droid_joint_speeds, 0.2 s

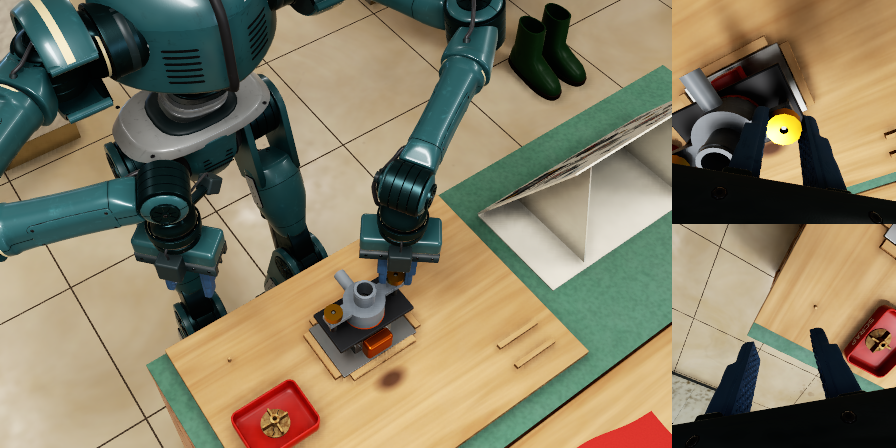R joints 86 55 -77 120 -87 99 112, 386 -213 183, 0 0 -100, 74 68 0, 44. L joints 97 17 -102 79 -82 82 -159, 515 54 133, 0 0 -100, 63 78 0, 26. Torso joints 455. Base. Camera 959 -367 1103, -48 34 -81, 57 82 0

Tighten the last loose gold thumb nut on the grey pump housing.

[0.00, 0.00, 0.00, 0.00, 0.00, 0.00, 0.00, 0.60, 0.00, 0.00, 0.00, 0.00, 0.00, 0.00, -0.02, 0.85, 0.000, 0.000, 0.000, 0.00]
